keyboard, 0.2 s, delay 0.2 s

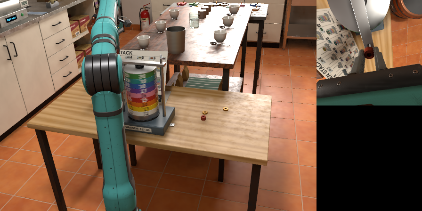R -223 504 1416, 0 100 0, -32 0 -95, 22. Base. Camera 876, -3 49 87, 100 6 0

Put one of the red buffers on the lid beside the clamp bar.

> a1 f8 x22
